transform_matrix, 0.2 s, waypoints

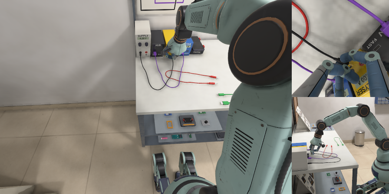R 609 21 19, 29 1 -96, 96 3 29, 16, tips 0 28 101, 10 3 130, -10 3 130. Base. Camera 74 205 451, 55 -4 -84, -7 -100 0
matrix: -0.032 0.956 0.293 0.609 0.999 0.032 0.006 0.021 -0.004 0.293 -0.956 0.019; gripper: 0.016; thumb: 0.000 0.028 0.101; index: 0.010 0.003 0.130; middle: -0.010 0.003 0.130
base: 0.000 0.000 0.000

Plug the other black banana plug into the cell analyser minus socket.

matrix: -0.032 0.956 0.291 0.608 0.999 0.032 0.006 0.021 -0.004 0.291 -0.957 0.020; gripper: 0.002; thumb: 0.000 0.028 0.100; index: -0.005 0.002 0.120; middle: 0.005 0.002 0.120
